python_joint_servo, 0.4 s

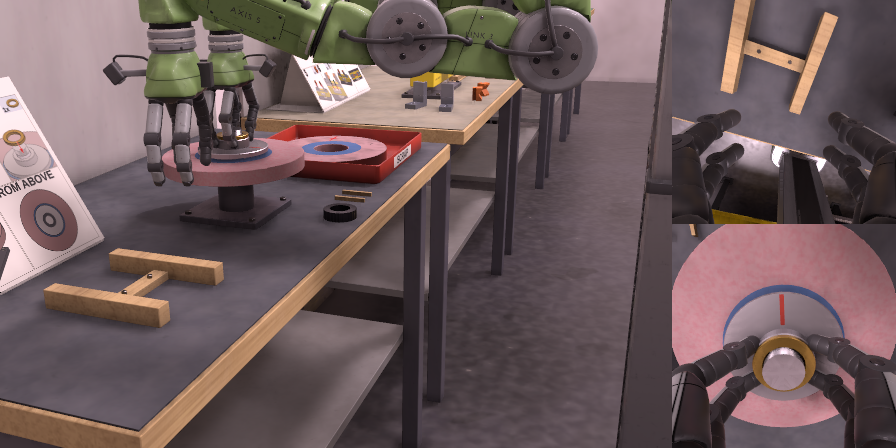R joints -20 35 42 27 133 131 62, 622 2 140, -1 0 -100, -1 100 0, 40, tips 18 -28 146, 18 28 146, -18 28 146, -18 -28 146. L joints 17 -6 90 29 119 149 -151, 515 327 180, 0 0 -100, 29 -96 0, 80, tips 18 48 147, 18 -48 147, -18 -48 147, -18 48 147. Torso joints 760. Base. Camera -47 1185 439, 35 -88 -33, -93 -37 -2
right.servo_j([-0.351, 0.610, 0.738, 0.466, 2.316, 2.284, 1.087])
right.gripper.move(0.040)
right.move_thumb(0.018, -0.028, 0.146)
right.move_index(0.018, 0.028, 0.146)
right.move_middle(-0.018, 0.028, 0.146)
right.move_ring(-0.018, -0.028, 0.146)
left.servo_j([0.291, -0.100, 1.567, 0.508, 2.083, 2.596, -2.627])
left.gripper.move(0.080)
left.move_thumb(0.018, 0.048, 0.147)
left.move_index(0.018, -0.048, 0.147)
left.move_middle(-0.018, -0.048, 0.147)
left.move_ring(-0.018, 0.048, 0.147)
torso.move(0.760)
base.move(0.000, 0.000, 0.000)

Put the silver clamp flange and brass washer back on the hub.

right.servo_j([-0.352, 0.604, 0.738, 0.472, 2.317, 2.283, 1.088])
right.gripper.move(0.025)
right.move_thumb(0.018, 0.001, 0.134)
right.move_index(0.020, -0.013, 0.126)
right.move_middle(-0.016, -0.012, 0.128)
right.move_ring(-0.016, 0.012, 0.127)
left.servo_j([0.292, -0.106, 1.571, 0.511, 2.083, 2.597, -2.628])
left.gripper.move(0.079)
left.move_index(0.018, -0.047, 0.147)
left.move_ring(-0.018, 0.047, 0.147)
